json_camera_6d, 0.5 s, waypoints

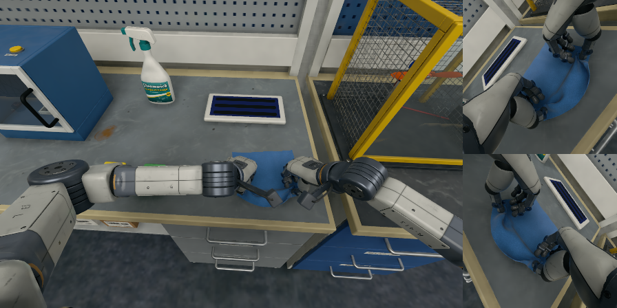R 168 94 568, -1 61 79, -46 -71 54, 13, tips 16 37 122, 21 61 124, 4 68 125, -12 61 122, -27 63 109. L 36 92 570, 1 61 79, -43 72 -55, 15, tips 16 -36 122, 21 -66 125, 4 -66 124, -12 -63 121, -28 -65 109. Camera 1338, 0 -62 -78
{"right": {"position": [0.168, 0.094, 0.568], "rotation": [-0.886, 0.360, -0.291, -0.463, -0.706, 0.536], "gripper": 0.013, "thumb": [0.016, 0.037, 0.122], "index": [0.021, 0.061, 0.124], "middle": [0.004, 0.068, 0.125], "ring": [-0.012, 0.061, 0.122], "little": [-0.027, 0.063, 0.109]}, "left": {"position": [0.036, 0.092, 0.570], "rotation": [0.905, 0.332, -0.266, -0.425, 0.720, -0.548], "gripper": 0.015, "thumb": [0.016, -0.036, 0.122], "index": [0.021, -0.066, 0.125], "middle": [0.004, -0.066, 0.124], "ring": [-0.012, -0.063, 0.121], "little": [-0.028, -0.065, 0.109]}}

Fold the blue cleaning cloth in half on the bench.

{"right": {"position": [0.168, 0.095, 0.573], "rotation": [-0.888, 0.357, -0.291, -0.460, -0.700, 0.546], "gripper": 0.000, "thumb": [0.016, 0.043, 0.121], "index": [0.021, 0.057, 0.123], "middle": [0.004, 0.060, 0.124], "ring": [-0.012, 0.058, 0.122], "little": [-0.027, 0.061, 0.109]}, "left": {"position": [0.036, 0.093, 0.575], "rotation": [0.905, 0.333, -0.264, -0.425, 0.714, -0.556], "gripper": 0.005, "thumb": [0.016, -0.041, 0.121], "index": [0.021, -0.059, 0.124], "middle": [0.004, -0.063, 0.124], "ring": [-0.012, -0.061, 0.121], "little": [-0.027, -0.062, 0.109]}}
